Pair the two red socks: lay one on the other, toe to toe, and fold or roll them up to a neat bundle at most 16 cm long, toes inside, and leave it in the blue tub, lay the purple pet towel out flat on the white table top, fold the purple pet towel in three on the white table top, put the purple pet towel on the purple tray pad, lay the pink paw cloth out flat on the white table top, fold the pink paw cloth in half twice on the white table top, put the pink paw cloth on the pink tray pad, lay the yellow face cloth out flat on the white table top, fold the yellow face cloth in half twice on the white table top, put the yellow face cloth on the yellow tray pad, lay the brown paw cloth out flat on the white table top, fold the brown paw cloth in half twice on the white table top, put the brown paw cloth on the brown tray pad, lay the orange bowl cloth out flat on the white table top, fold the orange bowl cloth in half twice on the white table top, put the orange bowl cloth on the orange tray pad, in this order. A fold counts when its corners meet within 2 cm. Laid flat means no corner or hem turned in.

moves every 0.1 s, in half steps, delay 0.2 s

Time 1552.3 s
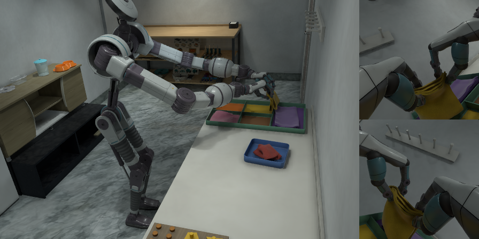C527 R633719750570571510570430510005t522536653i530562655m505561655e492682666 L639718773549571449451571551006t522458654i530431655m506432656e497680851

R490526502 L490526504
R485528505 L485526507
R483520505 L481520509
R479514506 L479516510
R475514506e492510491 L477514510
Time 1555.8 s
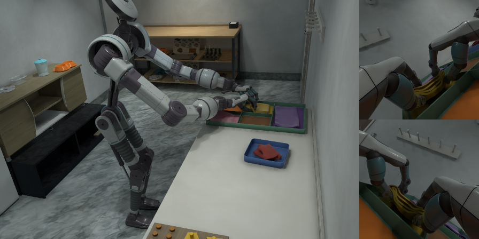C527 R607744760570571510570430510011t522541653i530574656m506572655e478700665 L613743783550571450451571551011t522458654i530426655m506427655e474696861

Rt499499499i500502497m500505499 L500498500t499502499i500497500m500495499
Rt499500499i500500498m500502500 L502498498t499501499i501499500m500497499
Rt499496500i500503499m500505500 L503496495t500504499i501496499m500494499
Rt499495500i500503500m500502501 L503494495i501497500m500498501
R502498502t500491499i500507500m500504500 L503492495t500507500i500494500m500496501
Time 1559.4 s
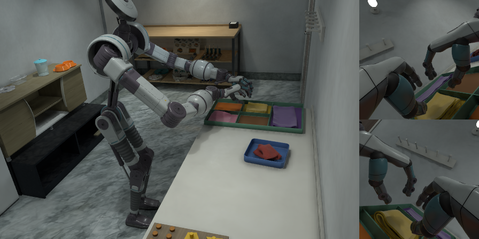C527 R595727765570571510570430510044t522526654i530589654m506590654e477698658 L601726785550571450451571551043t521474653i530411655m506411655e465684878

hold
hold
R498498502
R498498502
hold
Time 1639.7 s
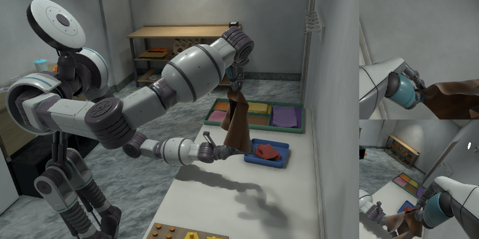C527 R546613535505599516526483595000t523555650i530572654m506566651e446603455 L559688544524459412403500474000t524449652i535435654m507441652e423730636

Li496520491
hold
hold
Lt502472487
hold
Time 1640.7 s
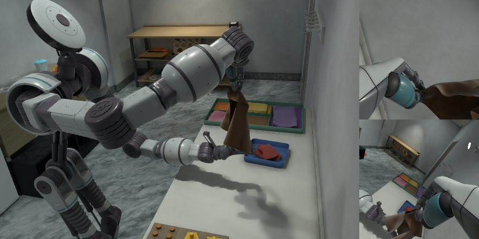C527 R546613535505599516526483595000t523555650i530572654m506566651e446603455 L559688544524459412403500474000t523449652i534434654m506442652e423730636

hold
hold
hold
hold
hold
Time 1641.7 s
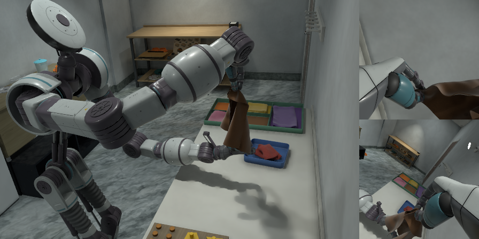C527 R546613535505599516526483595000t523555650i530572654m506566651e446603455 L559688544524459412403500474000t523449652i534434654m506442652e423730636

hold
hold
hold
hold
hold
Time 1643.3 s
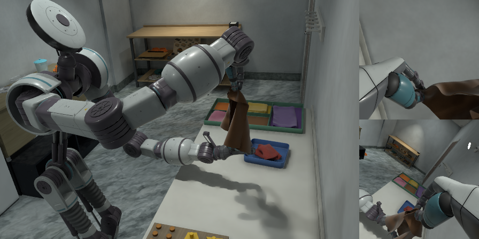C527 R545613535505599516526483595000t523555650i530572654m506566651e446602455 L560687544524459412403500474000t523449652i534434654m506443652e424729638

Le509496517
hold
Le509494517
hold
Le511494518
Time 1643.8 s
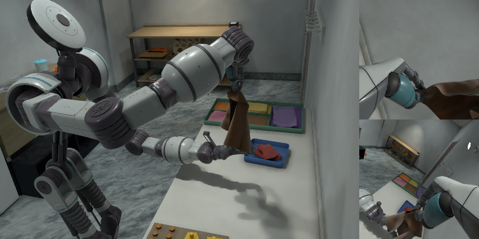C527 R545613535505599516526483595000t523555650i530572654m506566651e446603455 L559688543524459412403500474000t523449652i534434654m506443652e426728641

hold
Le511494516
hold
Le511492518
hold
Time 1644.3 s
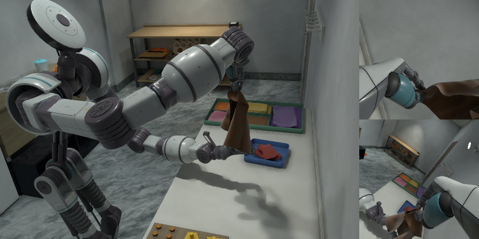C527 R546613535505599516526483595000t523555650i530572654m506566651e446603455 L560688544524459412404500474000t523449652i534434654m506443652e428727645

Le514490520
hold
Le516490524
Le519488525
Le521486527
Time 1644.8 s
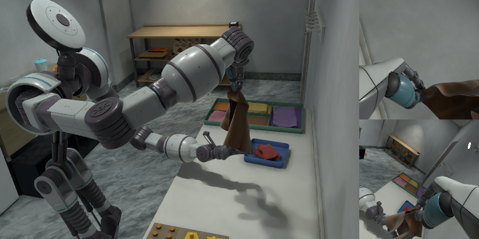C527 R546613535505599516526483595000t523555650i530572654m506566651e446603455 L559688543524459412403500474000t523449652i534434654m506443652e431725649

Le521484527
Le523482528
Le526478532
Le530474533
L500500500e533470537
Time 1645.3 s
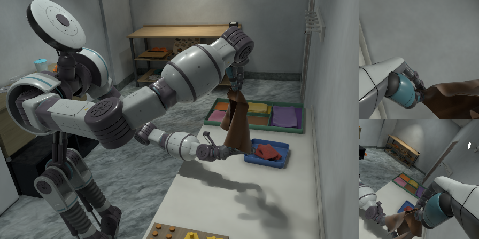C527 R545613535505599516526483595000t523555650i530572654m506566651e446603455 L559688544524459412404500474000t523449652i534434655m506443652e437721657

Le537466538
Le541460540
Le543456539
Le547450537
Le549448534
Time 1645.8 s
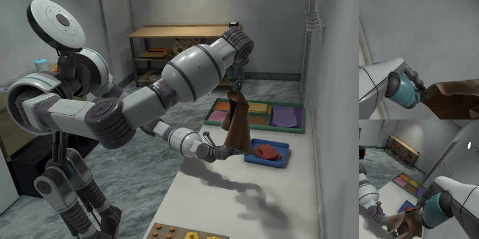C527 R546613535505599516526483595000t523555650i530572654m506566651e446602455 L559688544524459412404500474000t524449652i534434655m506443652e446712666

Le548444532
Le547444528
Le547442524
R496506490502500500500 L501498506506502499500
R494512477504500499500 L502494514511504496500
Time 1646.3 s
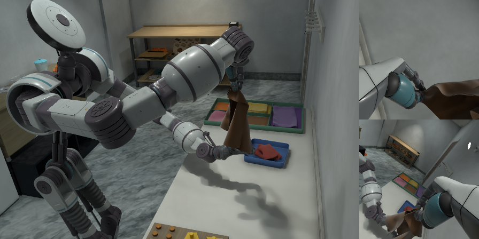C527 R546613535505599516526483595000t523555650i530572654m506566651e446603455 L559688544524459412404500474000t524449652i534434655m506443652e459698674

R491522459506500499500 L503490520519508495500
R487528449506502499500 L504484526525510494500
R486536442508502497500e462528458 L506480534529510491500
R486540442508502497500 L504482534531510491500
R486540442508502499500 L506478534533510490500
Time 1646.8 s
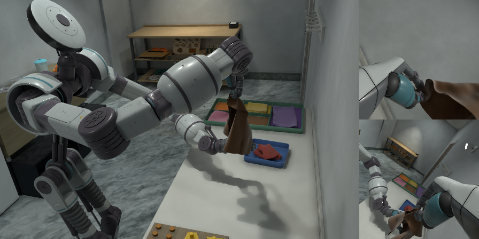C527 R543619525507598521526478594000t523555650i530572654m506566651e440609447 L560686549517474405402509480000t524449652i534434655m506443652e461688684

R486544444508502499500 L505480532533510490500
R489544447508502499500 L505476530533512490500
R488544453508502499500e467530471 L502476526533512490500
R489544459508500499500 L502476524533512490500
R490546463508502497500 L499474520533510490500
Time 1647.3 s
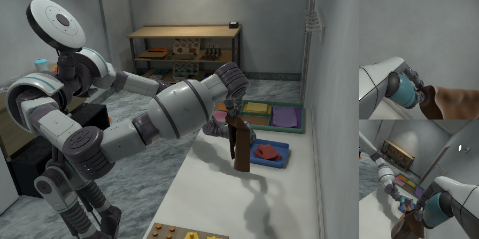C527 R540630511509596528528471592000t523555650i530572654m506566651e430618438 L561681557507502400403521493000t524449652i534434655m506443652e463674697

R493544471508502497500 L501472518533510490500
R492548475508502499500 L498474514533512490500
R494548477510502496500e473530482 L498468513532512488500e523408527
R494548477510502496500 L496468513535510490500
R492548479510502496500 L494470511535510490500e515422518
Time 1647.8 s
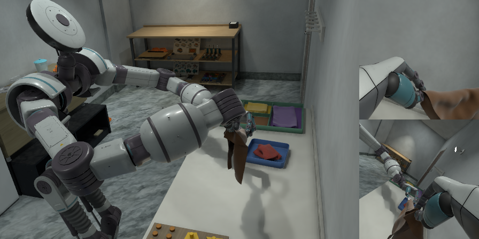C527 R538642504512593535528463589000t523555650i530572654m506566651e423627433 L560676561499530405405530510000t524448652i534433655m506443652e467657704

R493548481510502496500 L494464511533510490500
R493548483510502496500 L492464510535512490500
R495550485508502499500 L493460507535512490500
R496550487508502499500 L493472505533512492500
R496550489510502496500e481528493 L492468503533510490500
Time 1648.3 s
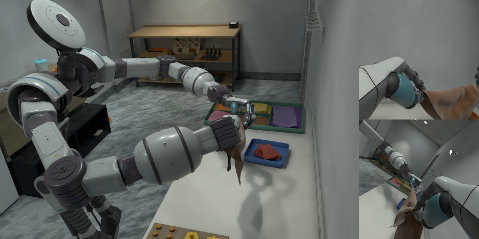C527 R536655499516589542529455585000t523555650i530572654m506566651e417636430 L559669565495557418410533528000t524448652i534433655m506443652e470641708

R496550490510502496500 L492470501533510490500
R495550495510502496500 L492470499533510490500
R498552500510504496500 L491474497533510490500
R498552502510504496500 L491476495533510490500
R499552508510502496500e490530502 L491476493533512490500
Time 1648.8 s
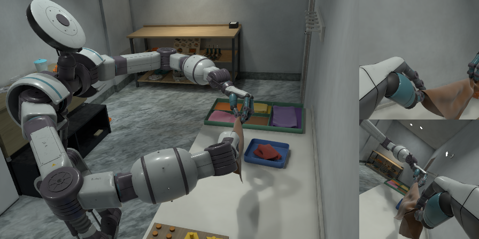C527 R535668498519585549529447580000t523555650i530572654m506566651e412645429 L557662566495579438416530545000t524448652i534433655m506443652e473629706

R500552512510502496500 L490478492533512490500
R503552518508502497500 L490476492533510490500
R501552520508502497500 L490478492535510490500
R502552526510502496500 L490480488535510490500e520448464
R501552528510504498500 L487482486533510492500
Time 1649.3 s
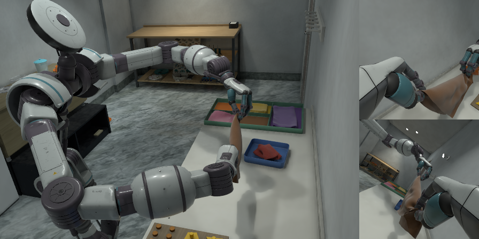C527 R536681502523580555529441575000t523555650i530572654m506566651e411654431 L554657565498593465423521560000t524448652i534433655m506443652e478619699

R501550530510504496500 L487482484531510493500
R503548530508502497500e497554521 L489488486529508491500
R503540528508502497500 L492488487525506492500
R504528522 L492492491519506495500t501474488
R502514514 L495492495
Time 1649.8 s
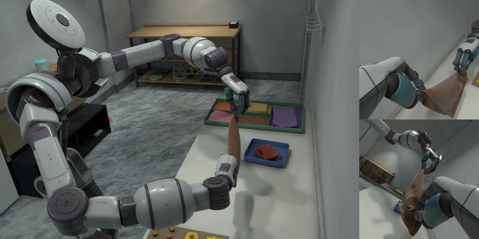C527 R537694509526575561529434569000t523555650i530572654m506566651e410666435 L552654563504599490429509570000t524447652i534433655m506443652e482608690

R499506506502500500500 L498496498504502499500
R498502502
L500500500
hold
hold
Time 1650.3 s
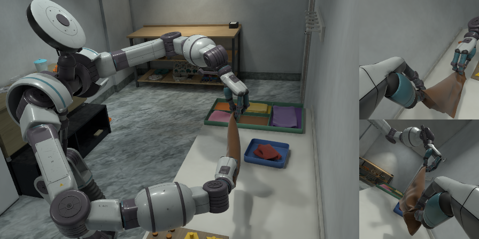C527 R537695511526574562529433568000t523555650i530572654m506566651e410668437 L551653562505600495431507572000t524447652i535433655m506443652e483607688

hold
L500500498
hold
L500502498
hold
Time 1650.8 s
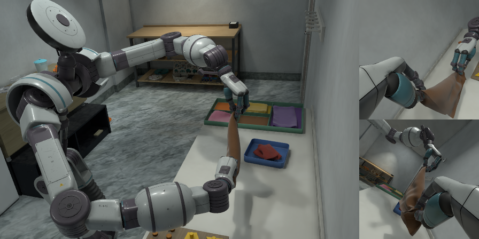C527 R537695511526574562529433568000t523555650i530572654m506566651e410668436 L551653562505600495431507572000t524447652i535433655m506443652e483607688

hold
L500498500
Rt501515494i499484494m500498500
Rt500501500i500493498m500503502
Rt499490503i500500501m500507503
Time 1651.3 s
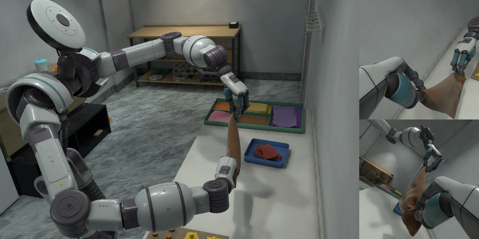C527 R537695511526574562529433568000t523555650i530572654m506566651e410668436 L551653562505600495431507572000t524447652i535433655m506443652e483607688

Rt499488503i500501500m500508503
Rt499487503
Rt499494501
Rt500499500
Ri500501500
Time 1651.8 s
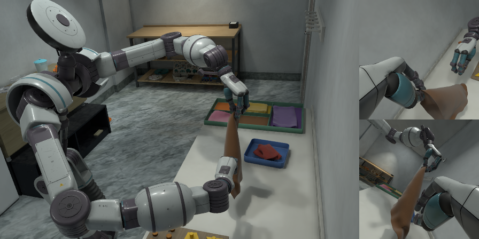C527 R537695511526574562529433568012t521541654i530573654m506574655e410668436 L551653562505600495431507572000t524447652i535433655m506443652e483607688

Rt500497499i500504500m500504499
Rt500496500i500505501m500505500
Ri500504500
Ri500501500m500501500
Rt500496500i500504500m500503500
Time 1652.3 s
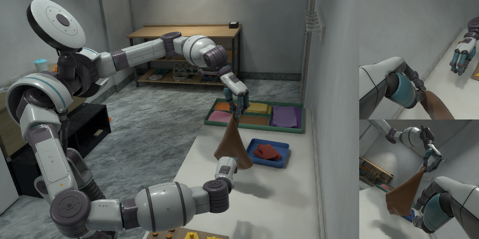C527 R537695511526574562529433568019t521539653i530578655m506578655e410668436 L551653562505600495431507572000t524447652i535433655m506443652e483607688

Rt500494500i500506500m500505500
Ri500505500
hold
hold
hold
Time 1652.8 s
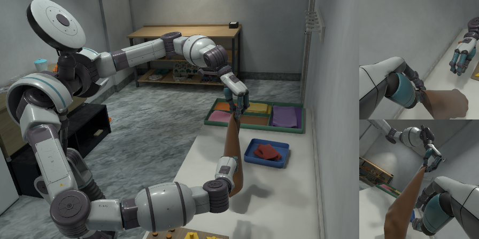C527 R537695511526574562529433568030t521533653i530583655m506583655e410668436 L551653562505600495431507572000t524447652i535433655m506443652e483607688

R500500498t500497500i500503500m500503500
R499500496
R496498490
R494496489
R496496490
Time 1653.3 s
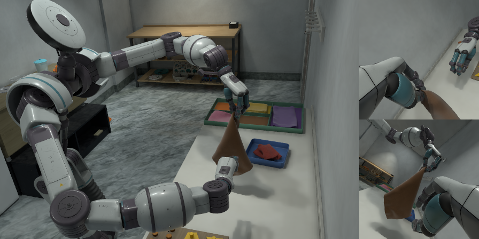C527 R537695510526574562529433568035t521530653i530586655m506586655e409668436 L551653562505600495431507572000t524447652i535433655m506443652e483607688

hold
hold
R500500502
hold
hold
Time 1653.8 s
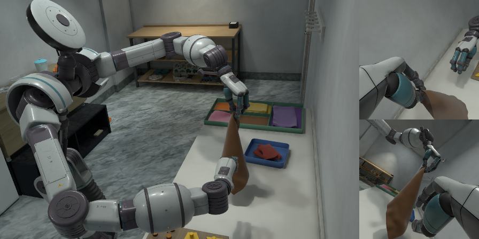C527 R536695509526574562529433568036t521530653i530586655m506586655e409667436 L551653562505600495431507572000t524447652i535433655m506443652e483607688

hold
hold
hold
hold
hold
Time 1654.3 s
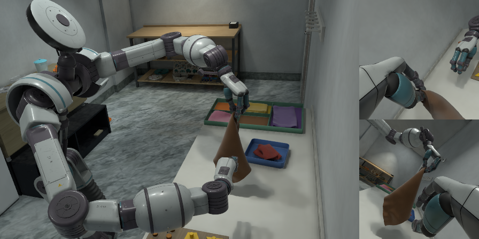C527 R536695509526574562529433568036t521530653i530586655m506586655e409667436 L551653562505600495431507572000t524447652i535433655m506443652e483607688

hold
hold
hold
hold
hold
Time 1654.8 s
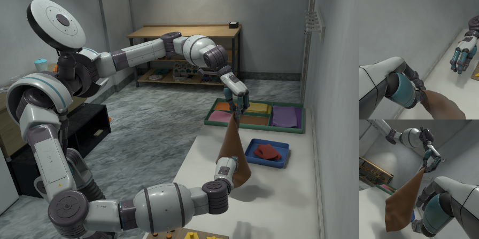C527 R536695509526574562529433568036t521530653i530586655m506586655e409667436 L551653562505600495431507572000t524447652i535432655m506443652e483607688

R497500496503504504500
R494498491509508507500e482516499
R489500486514512508500e470532501
R485502482518516511500e462542503
R484502480520518513500e456544502
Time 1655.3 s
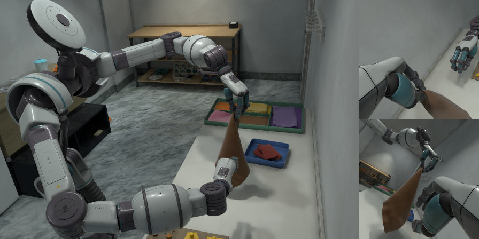C527 R535694508527572564535431563036t521530653i530586655m506586655e405670436 L551653562505600495431507572000t524447652i535432655m506443652e483607688

R484502480522520512500e454544502
R485504482523520514500e450544505
R485502486525520514500t500501500i500499500m500499500e451544508
R484502489525520514500e451544510
R485504493523520514500e449544513
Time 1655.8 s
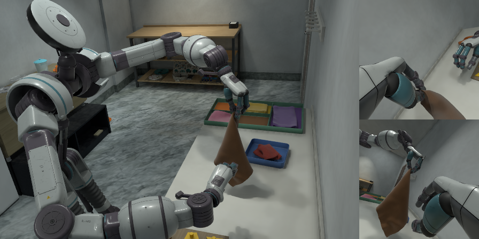C527 R531694503530562573554426541036t521530653i530586655m506586655e393681436 L551653562505600495431507572000t524447652i535432655m506443652e483607688

R485506496523522514500e450544515
R486502500525522514500e452542516
R484506503525520514500
R484506503522520512500e455532512
R484506503522520512500e454536518
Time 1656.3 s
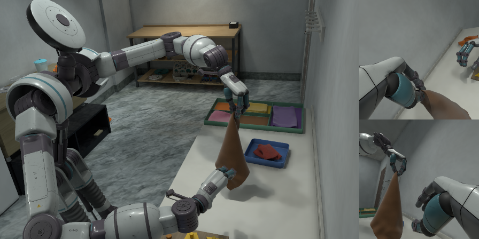C527 R527695503537550578569429513034t521531653i530585655m506585655e381691439 L551653562505600495431507572000t524447652i535432655m506443652e483607688

R485510505523520514500e455536520
R485510505523520514500
R485510505523522514500
R485510507523522514500
R485512507523520514500
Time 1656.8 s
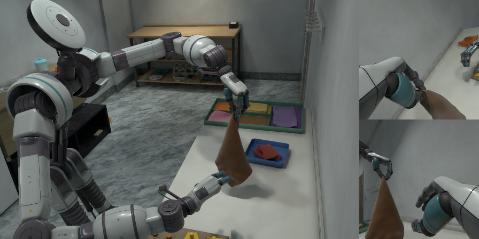C527 R524696503544540580577437489034t521531653i530585655m506585655e371697442 L551653562505600495431507572000t524447652i535432655m506443652e483607688

R485514509522520512500e465516510
R484514511522520512500
R484514511523520514500
R486514511523520514500
R484518515523522514500
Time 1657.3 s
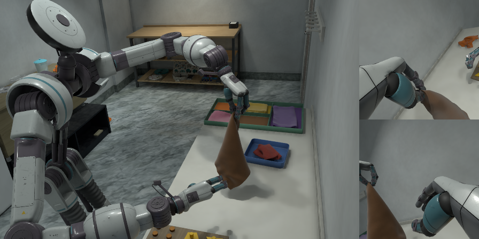C527 R520699505556529578580454460034t521531653i530585655m506585655e361699442 L551653562505600495431507572000t524447652i535432655m506443652e483607688

R485518519523522514500
R485516519523520514500
R485518519523520514500
R483520521523520514500
R484520525521520515500t500501500m500499500
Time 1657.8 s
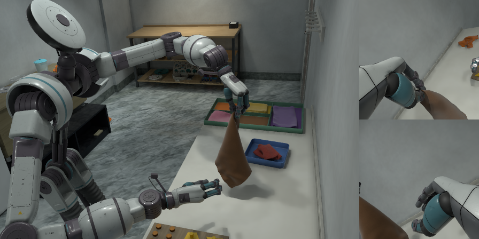C527 R517703509567521571574476438034t521531653i530585655m506585655e356700443 L551653562505600495431507572000t524447652i535432655m506443652e483607688

R486520525521518515500i500499500
R488518524518516513500
R489514520516514509500
R493510515512512508500
R495506509
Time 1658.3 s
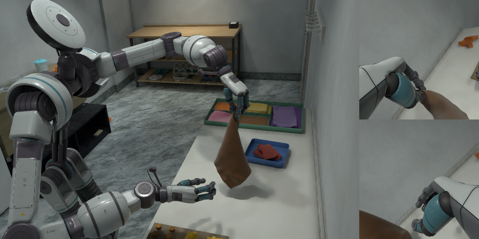C527 R513708515575517564565497424032t521532653i530584655m506584655e355705448 L551653562505600495431507572000t524447652i535432655m506443652e483607688

hold
hold
hold
hold
hold
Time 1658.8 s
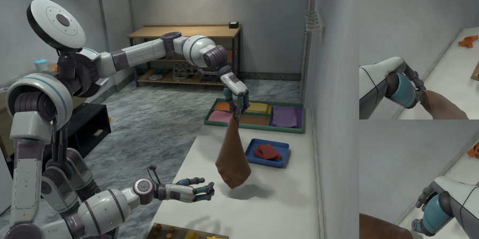C527 R513709516577517562563500422032t521532653i530584655m506584655e355706449 L551653562505600495431507572000t524447652i535432655m506443652e483607688

hold
hold
hold
hold
hold
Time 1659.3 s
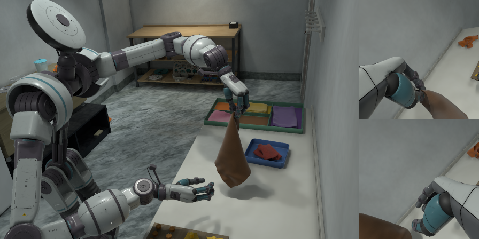C527 R513709516577518562563500422032t521532653i530584655m506584655e355706449 L551653562505600495431507572000t524447652i535432655m506443652e483607688

hold
hold
hold
hold
hold
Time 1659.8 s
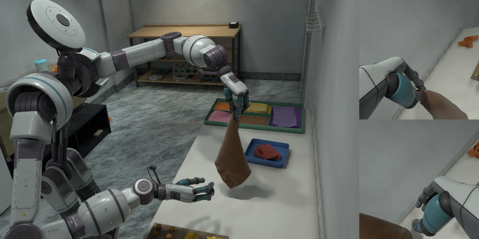C527 R513709516577518562563500422032t521532653i530584655m506584655e355706449 L551653562505600495431507572000t524447652i535432655m506443652e483607688

hold
hold
hold
hold
hold
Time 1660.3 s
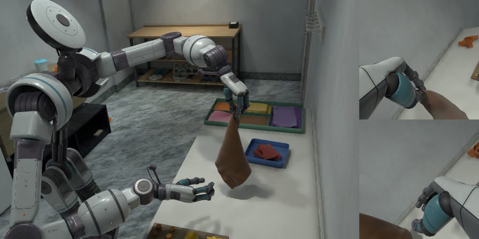C527 R513709516577518562563500422032t521532653i530584655m506584655e355706449 L551653562505600495431507572000t524447652i535432655m506443652e483607688

hold
hold
hold
hold
hold
